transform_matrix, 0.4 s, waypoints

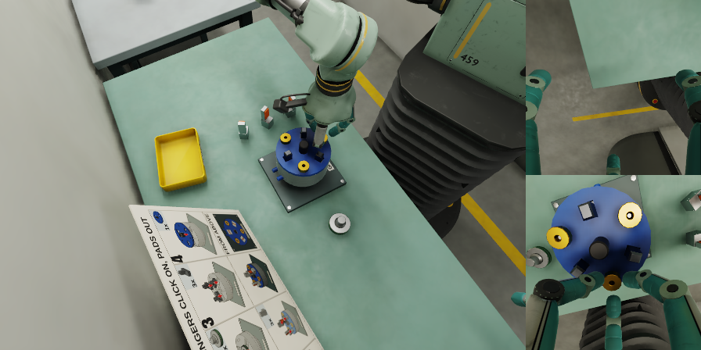R 407 -175 140, 0 0 -100, -92 -39 0, 25, tips 0 -21 146, 18 10 146, -18 11 147. L 487 304 217, 0 0 -100, 0 -100 0, 142, tips 0 82 147, 71 -41 147, -71 -41 147. Base. Camera 731 3 689, -28 -34 -90, -68 73 -6
right matrix: 0.395 -0.919 -0.003 0.407 -0.919 -0.395 -0.001 -0.175 -0.001 0.003 -1.000 0.140; gripper: 0.025; thumb: 0.000 -0.021 0.146; index: 0.018 0.010 0.146; middle: -0.018 0.011 0.147
left matrix: 1.000 0.001 -0.002 0.487 0.001 -1.000 0.001 0.304 -0.002 -0.001 -1.000 0.217; gripper: 0.142; thumb: 0.000 0.082 0.147; index: 0.071 -0.041 0.147; middle: -0.071 -0.041 0.147
base: 0.000 0.000 0.000

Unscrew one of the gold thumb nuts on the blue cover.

right matrix: -0.595 -0.804 -0.004 0.407 -0.804 0.595 0.001 -0.174 0.002 0.004 -1.000 0.140; thumb: 0.000 -0.021 0.147; index: 0.018 0.011 0.147
